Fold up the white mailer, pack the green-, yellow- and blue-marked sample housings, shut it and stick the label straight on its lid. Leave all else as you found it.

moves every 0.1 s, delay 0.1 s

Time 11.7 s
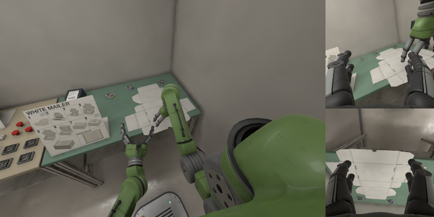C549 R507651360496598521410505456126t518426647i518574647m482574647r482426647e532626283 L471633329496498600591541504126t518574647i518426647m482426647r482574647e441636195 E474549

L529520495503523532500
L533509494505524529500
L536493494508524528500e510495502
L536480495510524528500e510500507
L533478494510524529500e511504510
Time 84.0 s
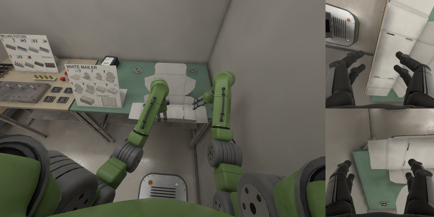C557 R568655355501599514400501507126t518426647i518574646m482574647r482426646e556616273 L498660349501600510465491593072t518544647i518456647m482456646r482544646e467624277 E504556

L504502534498443496500
L510510534497443496500
L516517535495442497500e516481540
L517529530495451498500
L512543520497467499500
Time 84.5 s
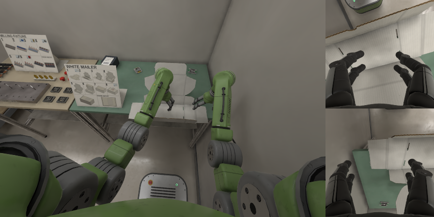C557 R568654354502599514400501507126t518426647i518574646m482574647r482426646e556616273 L504666366499600501402499522072t518544647i518456647m482456646r482544646e474613295 E504556

L506546509499483499500
L501538502
L499527499
L498522497
L499515498
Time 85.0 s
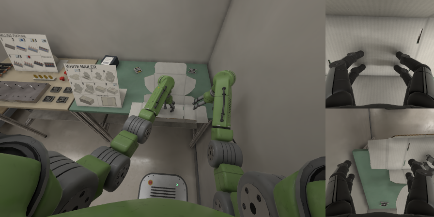C557 R568654354501599514400501507126t518426647i518574646m482574647r482426646e556616273 L505683369500600500400500507072t518544647i518456646m482457646r482544646e475616298 E504556

L499512497
Lm500499501r500500501
L498512498
Lm500498501
R500497508500490498500t500506500i500494500m500494500r500506500 L497505498t500495500i500505501m500505501r500494501
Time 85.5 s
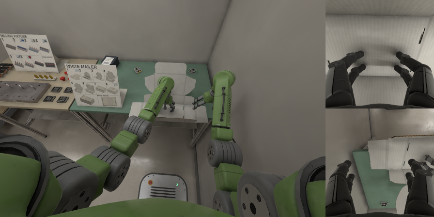C556 R568654355501599514400500507126t518426647i518574646m482574647r482426646e556616275 L505683370501600501400501507073t518545647i518456646m482457646r482545646e475616299 E504556

R502492520501473495500t500511500i500488500m500489500r500512500 L495492498499501501500m500505500
R503488530502461493500t500511500i500488500m500490499r500512500 L485483498499511501500t500495500m500505500
R503486532502456492500t500509500i500490500m500491499r500510500 L469477500500526500500i500503500r500497500
R502485530503455492500t500506500i500495500m500497500r500505500 L455481499500538500500t500492499i500510499m500509499r500490499
R502484530503455492500t500502500i500499500r500501500 L448485498500545500500t500498500i500503500m500503500r500497500
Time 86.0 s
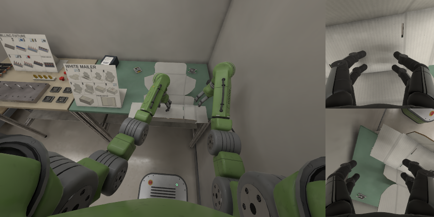C557 R570649368502599517417511445102t518441647i518559647m482560647r482441647e557613285 L494676369500600500407500537058t518537646i518463647m482463647r482537647e469617295 E504556

R502486533503456492500t500501501i500488501m500488501r500512501 L446490499500547500500t500501500i500499500m500499500r500501500
R502490538504456492500t500497500i500499500m500499500r500501500 L446496503500547500500
R500497542505460493500t500500499i500498500m500499500r500502500 L446502506500546500500
R497503544506465495500t500502499i500505499m500503499r500495499 L446506508500545499500
R486506538506474499500 L448509507500542499500
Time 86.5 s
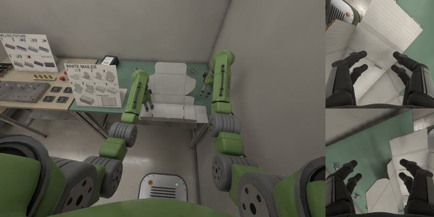C557 R570646389499597523477522405098t518442647i518555647m482557647r482445647e560607301 L466675371502600500465501594060t518538646i518462647m482462646r482538647e457622295 E504556

R471505525505484503500t500501500 L453513505501538499500
R459503512504492506500 L465515503501529499500
R453502502503497507500 L481516500501515500500
R461503494502500506500 L493516498501505500500
R477505487501500504500 L499516498
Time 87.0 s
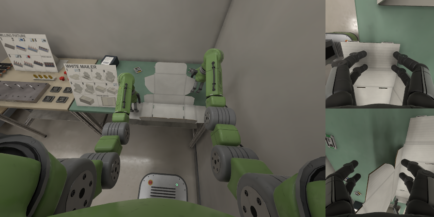C557 R552649396487595527490526404099t518442647i518557646m482557647r482443646e555607303 L451683373504600499506501600060t518538646i518462646m482462646r482538647e451624296 E504556

R491505487 L500514498
R498503493500500501500 L501514497
hold
Li500501502
L500514497
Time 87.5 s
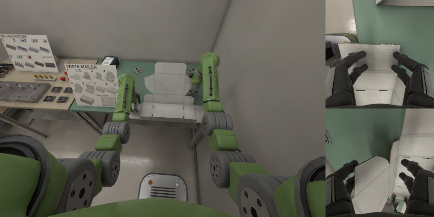C557 R549650393485595528489526404099t518442647i518557646m482557647r482443646e554610302 L451683375503600500506500600061t518537646i518460645m482462646r482538646e451624299 E504556

Lt500502501
Li500503503m500500501r500501501
R498501502
Li500504503r500502501
Lt500503501
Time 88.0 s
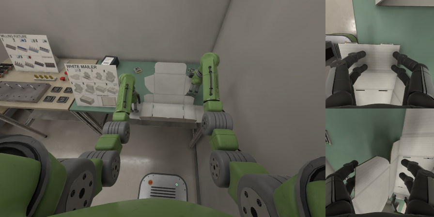C556 R549650394485595528489526404099t518442647i518557646m482557647r482443646e554610303 L451683375502600500506500600061t518537647i518460646m482462647r482537647e451624299 E504556

Lr500502500
Li500504502
R498500498 Li500505502
R496499483501500500500 Lt500504500r500502500
R494498467503501500500
R493499457504501500500
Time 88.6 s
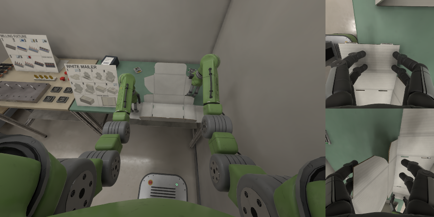C557 R548650387485594530489529405099t518442647i518557646m482557647r482442646e553615295 L451683375502600499506501600061t518538647i518460646m482462647r482538646e451624299 E504556

R494500456504501500500 Li500506502
R494504457 Lm500499500
R495509458499499500500r500501501
R495513459496499500500
R495516460494499500500
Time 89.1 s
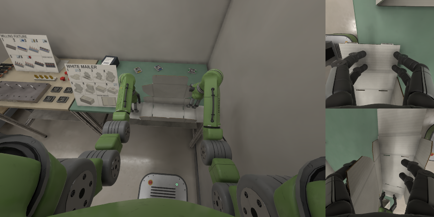C556 R546652365486593533488532406099t518442647i518557646m482557647r482442647e552626275 L451683375502600499506501600062t518539647i518461646m482462647r482539646e451623300 E504556

R495521462492498500500 Li500506502
R496526464491498500500
R496531469491499501500 Lr500500501
R496533474491499501500
R498528483492499500500 Lm500500499
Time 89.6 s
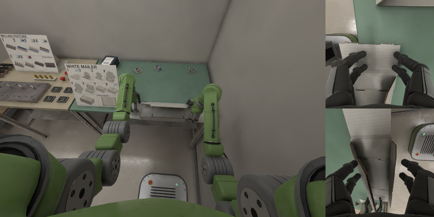C556 R544665346484597521490519402100t518442647i518557646m482557647r482443647e551630262 L451683375502600499506501600063t518540647i518461647m482461647r482539647e451623300 E504556

R499521491494499500500t500501500
R499512497497499500500r500500499
Lt500499500r500499500
hold
hold
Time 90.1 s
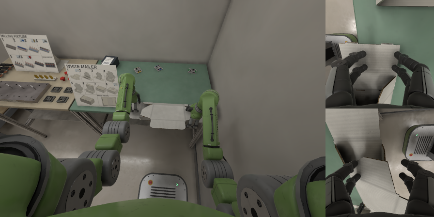C556 R544671343484597516491515401099t518442646i518557646m482557647r482442646e551631261 L451683375502600499506501600063t518540647i518461647m482461646r482539647e451623300 E504556

Li500507501
Lt500498500
Rt500501500r500500501
hold
Lt500497500
Rt500502500
Li500508502m500500501
Lt500497500
Rt500501501 Lt500496500i500509502r500499500
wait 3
R499501501
Li500510502
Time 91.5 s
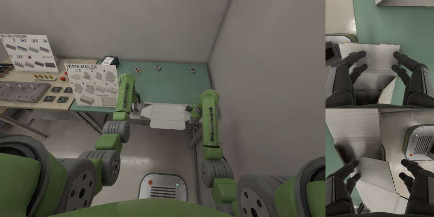C556 R544670343484597516491515401099t518443647i518557646m482557647r482442647e551631261 L451683375502600499506501600061t518538647i518461647m482461647r482538647e451623300 E504556

hold
Rr500500499 Li500510501
Li500510501
Rt500500499
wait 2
Rr500500501 Li500510501
Rr500501501
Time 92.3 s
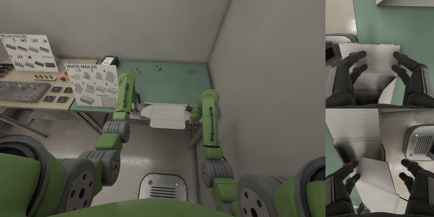C556 R544671343484597516491514401099t518442646i518557646m482557647r482442646e551631261 L451683375502600499506501600061t518538647i518461647m482461647r482538647e451623300 E504556

R498502502499500497500t500501501 Li500511501
R498503503498500494500
R497505504498500492500
R496505505498500492500 Li500511500
R497504504498500494500 Lt500498499
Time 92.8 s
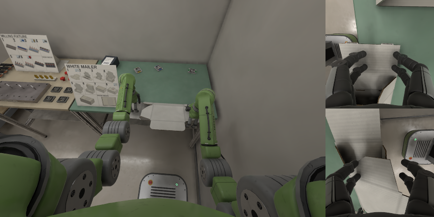C556 R544671345493599515492514401098t518443647i518557646m482557647r482442646e550631263 L451683375502600499506501600061t518538647i518461647m482461647r482538647e451624300 E504556

hold
Rt500499500
Lt500501500r500498501
Li500510501
Lt500502501
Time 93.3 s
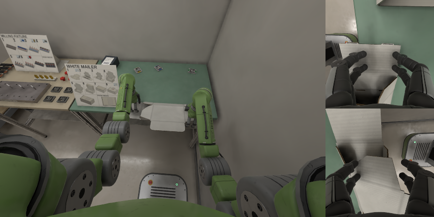C556 R544671345495599514493514401099t518443647i518557646m482557647r482442646e550631263 L451683375503600499506501600060t518538646i518462646m482462647r482539647e451624300 E504556

hold
hold
Rr500502501 Lr500497500
Lt500501500m500500499
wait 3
Lm500500501
Lt500502500i500510502
hold
hold
Lt500500501
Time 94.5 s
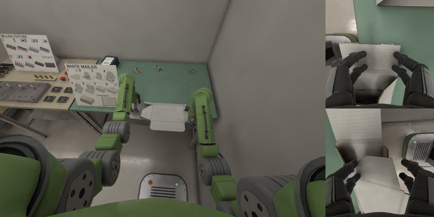C556 R544671345495599514493514401099t518442647i518557646m482557647r482442647e550631263 L451683375502600499506501600061t518539646i518462646m482462647r482539647e451624300 E504556

Lt500499500r500497500
hold
hold
Rr500502500
hold
hold
Li500510501
Lt500499500
hold
hold
Lr500499500
hold
hold
Rr500502501 Li500509501
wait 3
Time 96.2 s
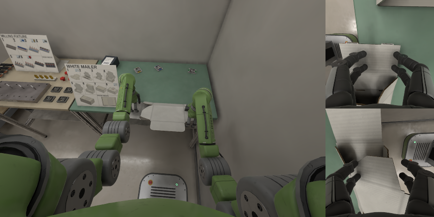C556 R544671345495599514493514401099t518442647i518557646m482557647r482442647e550631263 L451683375502600499506501600061t518538647i518462647m482462647r482538647e451623300 E504556

hold
hold
hold
hold
Rr500501501
Lr500500501
hold
hold
hold
hold
Li500509501
Lt500501500
hold
hold
Lr500501500
Rr500502500 Li500508501
hold
Lt500499500
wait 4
R499500502499500501500 Lm500500499
R501485506503500506500
R503468511508500511500
